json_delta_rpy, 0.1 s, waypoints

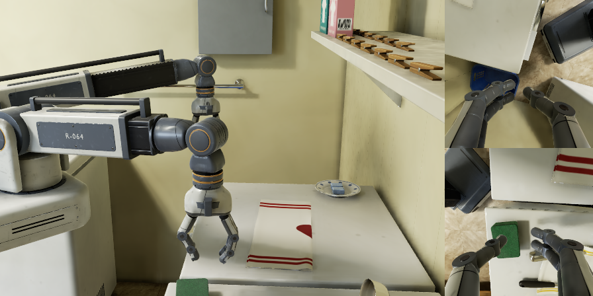R 249 -574 95, 0 0 -100, 78 -63 0, 39, tips 0 -28 146, 12 28 147, -12 28 147. L 654 -65 149, 1 -1 -100, -84 54 -2, 13, tips 0 15 145, 12 -14 146, -12 -14 146. Camera -296 -1256 575, 62 73 -28, 76 -65 -1

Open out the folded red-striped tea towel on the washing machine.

{"right": {"position": {"x": 31.2, "y": 5.1, "z": 6.4}, "rotation": {"roll": 0.3, "pitch": -0.2, "yaw": 1.9}, "grip": 0.16, "thumb": {"thumb_x": 0.0, "thumb_y": 8.3, "thumb_z": 0.0}, "index": {"index_x": 0.0, "index_y": -7.4, "index_z": 0.0}, "middle": {"middle_x": 0.0, "middle_y": -7.5, "middle_z": 0.0}}, "left": {"position": {"x": 3.0, "y": -50.5, "z": -20.3}, "rotation": {"roll": -0.3, "pitch": -0.9, "yaw": -4.4}, "thumb": {"thumb_x": 0.0, "thumb_y": 0.3, "thumb_z": 0.1}, "index": {"index_x": 0.0, "index_y": -0.3, "index_z": 0.1}, "middle": {"middle_x": 0.0, "middle_y": -0.3, "middle_z": 0.1}}}
